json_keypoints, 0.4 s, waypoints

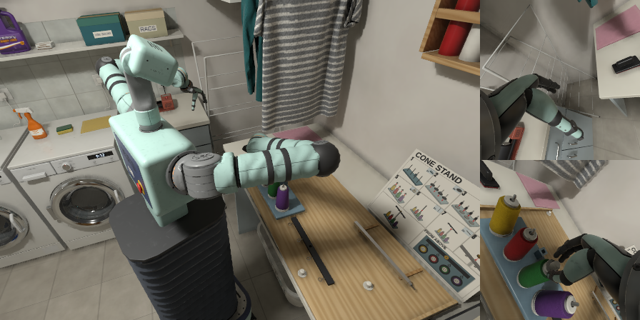R 410 -100 169, 0 0 -100, 100 2 0, 26, tips 12 20 104, 20 59 105, 5 59 105. L 382 443 290, 0 0 -100, -94 -34 0, 81, tips 13 10 103, 18 -89 104, 3 -90 105. Base. Camera -172 -702 861, 45 66 -60, 80 -60 -6
{"right": {"points": [410.4, -100.2, 288.9, 386.9, -100.9, 168.9, 433.4, -99.7, 168.8], "thumb": [12.5, 19.9, 104.1], "index": [20.3, 58.6, 104.9], "middle": [5.0, 59.3, 104.9]}, "left": {"points": [382.2, 443.0, 409.9, 334.8, 425.4, 290.0, 429.2, 460.1, 289.8], "thumb": [12.7, 10.4, 103.3], "index": [17.8, -89.0, 104.3], "middle": [3.4, -89.5, 105.2]}, "base": [0.0, 0.0, 0.000]}

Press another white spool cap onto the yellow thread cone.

{"right": {"points": [400.2, -93.0, 312.1, 376.4, -93.6, 192.2, 423.4, -92.4, 192.1], "thumb": [12.6, 19.1, 104.1], "index": [20.3, 59.7, 104.9], "middle": [4.9, 59.6, 105.0]}, "left": {"points": [382.0, 442.7, 410.0, 334.6, 425.2, 290.1, 429.1, 459.8, 289.9], "thumb": [12.7, 10.3, 103.3]}}
